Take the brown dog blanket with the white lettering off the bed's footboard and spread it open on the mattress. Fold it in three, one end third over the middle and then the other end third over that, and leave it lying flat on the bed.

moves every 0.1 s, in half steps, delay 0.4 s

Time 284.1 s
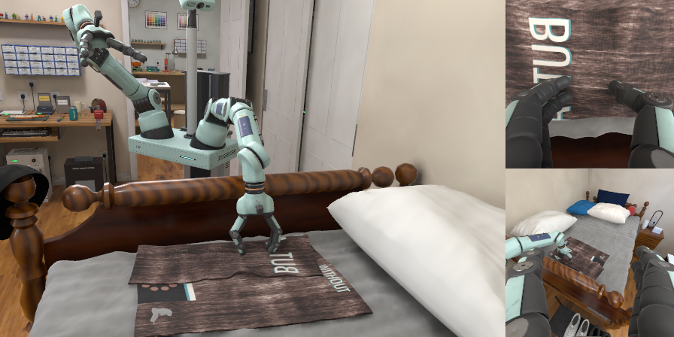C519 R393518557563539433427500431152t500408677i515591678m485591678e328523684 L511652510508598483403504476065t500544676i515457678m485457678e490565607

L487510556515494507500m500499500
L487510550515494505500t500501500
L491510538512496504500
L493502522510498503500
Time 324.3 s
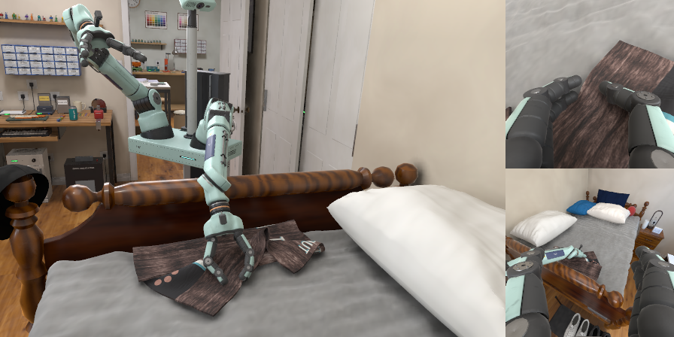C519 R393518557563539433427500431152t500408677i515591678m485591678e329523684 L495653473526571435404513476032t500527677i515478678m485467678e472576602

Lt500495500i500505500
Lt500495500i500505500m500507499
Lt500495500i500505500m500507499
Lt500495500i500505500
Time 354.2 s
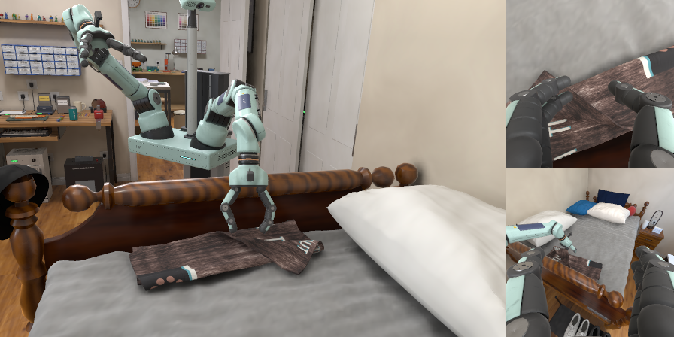C519 R393518556563539433427500431152t500408677i515591678m485591678e328523684 L504627497504592462401500488064t500544677i515458678m485457678e491550612

L545542496494506496500
L529544504
L524544512500500500500
L522532530508502499500
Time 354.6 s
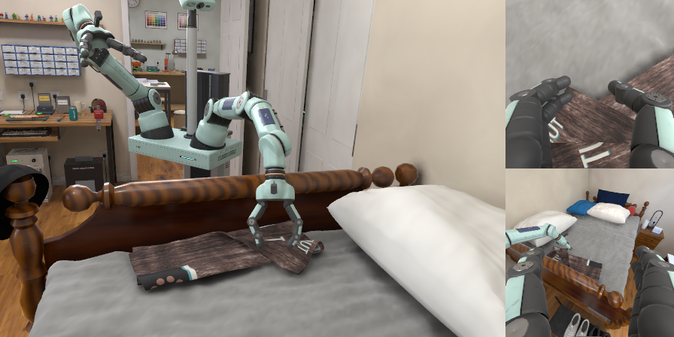C519 R393518556563539433427500431152t500408677i515591678m485591678e328523684 L526636491504586449400508506064t500544677i515458678m485457678e502561612

L517516545517502500500
L516502554522502500500
L513502557522502502500
L513502557522500502500
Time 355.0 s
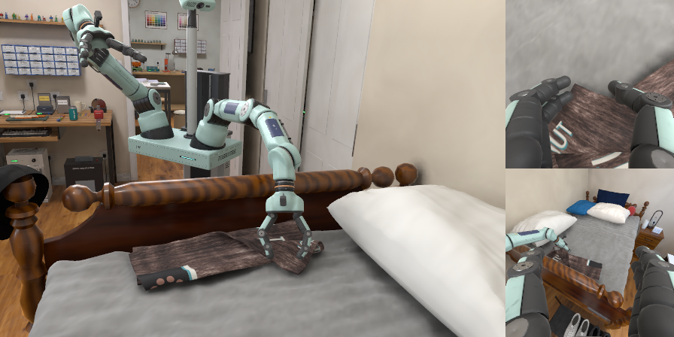C519 R393518556563539433427500431152t500408677i515591678m485591678e328523684 L532646493504586449401509508064t500544677i515458678m485457678e506568612

L513500557524500502500
L511498558524498502500
L511500558524496502500
L513500557524494502500
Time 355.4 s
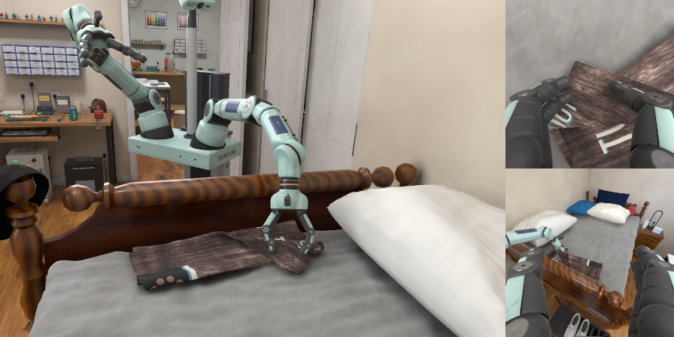C519 R393518557563539433427500431152t500408677i515591678m485591678e328523684 L535647505502592462401507510064t500544677i515458678m485457678e508565614

L513500557522494502500
L513498557520490501500e512488508
L513498557520486501500e513488512
L511498556516484502500e511478511
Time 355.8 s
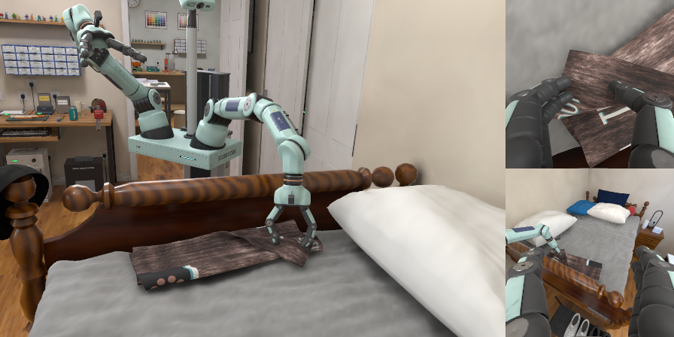C519 R393518557563539433427500431152t500408677i515591678m485591678e328523684 L538647517502598478401504509064t500544677i515458678m485457678e509562615

L510496554514480503500
L510492554511478502500
L507482547510478503500
L498458522507482502500
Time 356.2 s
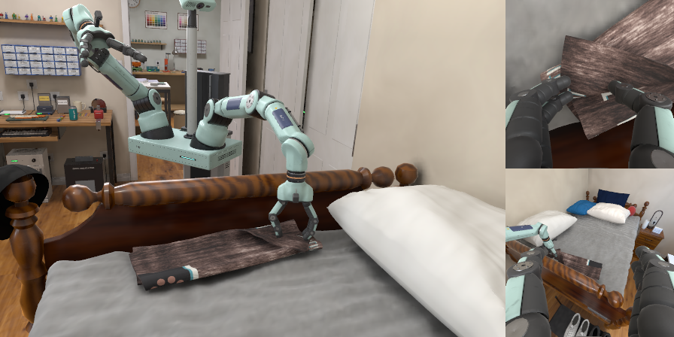C519 R394518557563539433427500431152t500408677i515591678m485591678e329523684 L541647529502600492400502501064t500544677i515458678m485457678e511559617

L486434492504488500500
L473422468500490500500
L462428457496492500500
L443444447491492499500
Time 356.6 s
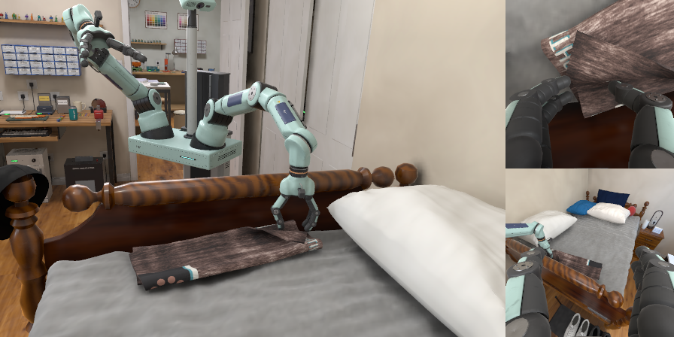C519 R393518557563539433427500431152t500408677i515591678m485591678e328523684 L543645540501600499401500486064t500544677i515458678m485457678e513552620

L429460437487492499500
L419470433484494498500
L417474433484494498500
L423476437484494498500
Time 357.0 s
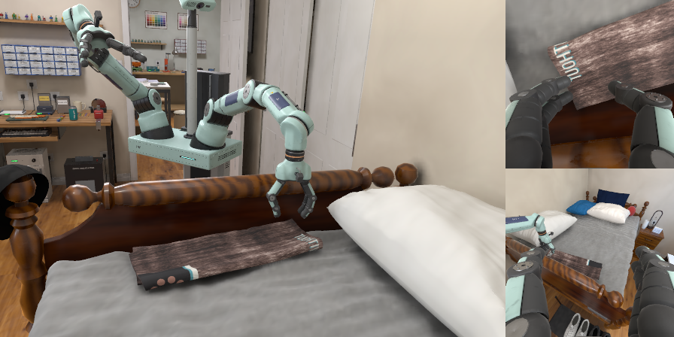C519 R393518557563539433427500431152t500408677i515591678m485591678e328523684 L537629533501600497402500479064t500544677i515458678m485457678e508550618

L434480446484494498500
L453486462489496498500
L472490478494498500500
L489496489
